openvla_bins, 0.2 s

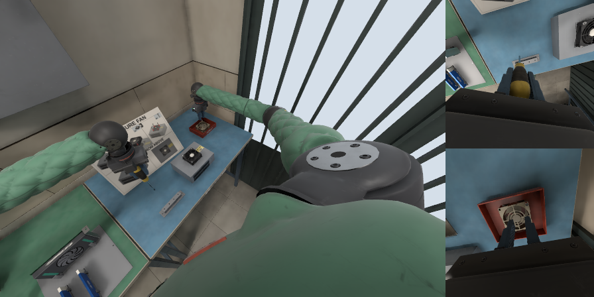R -153 -225 1071, -1 65 76, 58 -62 53, 22. L -321 97 583, 0 63 77, 91 -33 27, 29. Base. Head -38 50. Camera 773, 0 -64 -77

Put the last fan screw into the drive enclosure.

126 122 146 128 128 128 51 128 128 128 128 128 128 0 128 128 128 128 128
